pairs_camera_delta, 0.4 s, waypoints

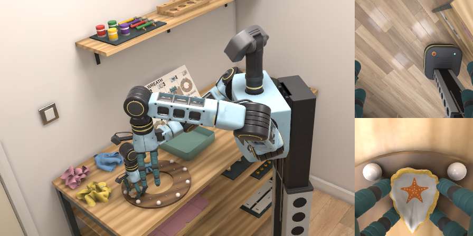R -184 332 1799, 10 85 52, -68 -32 66, 45, tips 19 -29 130, 19 32 131, -19 24 130, -19 -23 130. L -79 144 1150, 10 84 53, -9 -52 85, 112, tips 19 66 131, 19 -66 131, -19 -66 131, -19 66 131. Base. Camera 1242, -10 -84 -53

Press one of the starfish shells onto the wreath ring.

R: position x=-1 y=-18 z=-10 rotation rx=+0.1 ry=-0.2 rz=-0.1 grip=+14 thumb thumb_x=+0 thumb_y=-8 thumb_z=+0 index index_x=+0 index_y=+7 index_z=+0 middle middle_x=+0 middle_y=+12 middle_z=+0 ring ring_x=+0 ring_y=-13 ring_z=+0 | L: position x=+0 y=+0 z=+0 rotation rx=+0.0 ry=+0.0 rz=+0.0 | base forward=+0 left=+0 turn_left=+0.0
